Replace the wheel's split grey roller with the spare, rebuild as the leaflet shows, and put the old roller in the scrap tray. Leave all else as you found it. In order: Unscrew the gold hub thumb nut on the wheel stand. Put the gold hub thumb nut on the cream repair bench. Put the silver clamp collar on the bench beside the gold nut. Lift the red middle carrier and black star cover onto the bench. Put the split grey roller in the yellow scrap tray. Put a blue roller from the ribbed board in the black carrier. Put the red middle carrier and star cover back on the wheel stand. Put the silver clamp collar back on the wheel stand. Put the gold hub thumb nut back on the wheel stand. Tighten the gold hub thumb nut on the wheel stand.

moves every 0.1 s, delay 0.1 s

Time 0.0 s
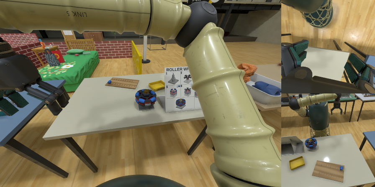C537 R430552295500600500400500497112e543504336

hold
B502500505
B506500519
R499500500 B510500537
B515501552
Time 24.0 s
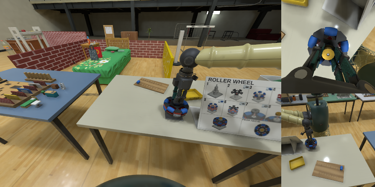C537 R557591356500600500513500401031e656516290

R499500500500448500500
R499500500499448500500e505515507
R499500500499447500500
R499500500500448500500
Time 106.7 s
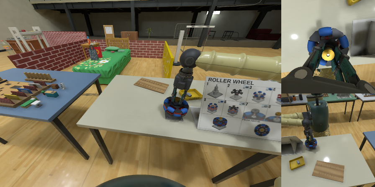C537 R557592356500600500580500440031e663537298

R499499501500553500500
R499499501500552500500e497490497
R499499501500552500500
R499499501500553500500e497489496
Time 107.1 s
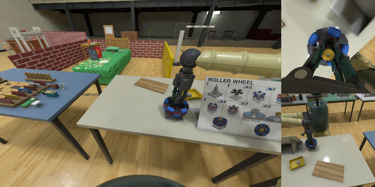C537 R557591356500600500514500401031e662533297

R499499501500553500500
R499500501500552500500e496489497
R499500501500552500500
R499500501500552500500e496488496
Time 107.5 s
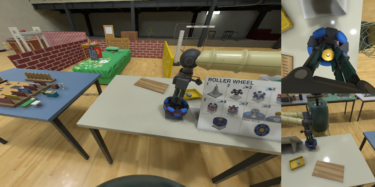C537 R557592356500600500440500420031e661528295

R499500501500553500500
R499500501500552500500e495487496
R499500501500552500500
R499500501500553500500e494486495
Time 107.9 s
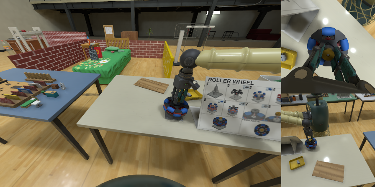C537 R557592356500600500401500486031e659522293

R499500501500552500500
R499500501500553500500e492484495
R499500501500554500500
R499500501500555500500e491482494
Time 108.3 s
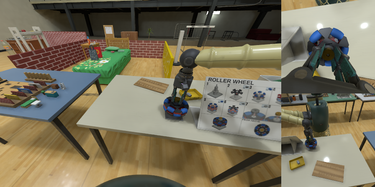C537 R557592356500600500420500560031e656515290

R499500501500555500500
R499499501500555500500e488479493
R499500501500555500500e487479492
R499500501500541500500
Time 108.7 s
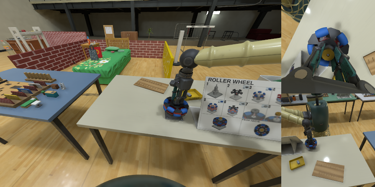C537 R557592356500600500490500599031e652507287

R499499501500519499500
hold
R499499501500500500500
R499500500500500500500
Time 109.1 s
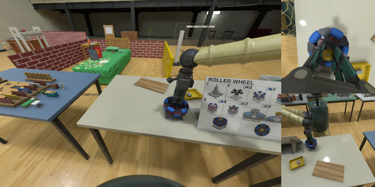C537 R557592356500600500527500596031e648502285

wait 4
R499500500500500500500
hold
hold
hold
R499500501500478500515
R499499501500456500511e512519507
R500500501500447500500
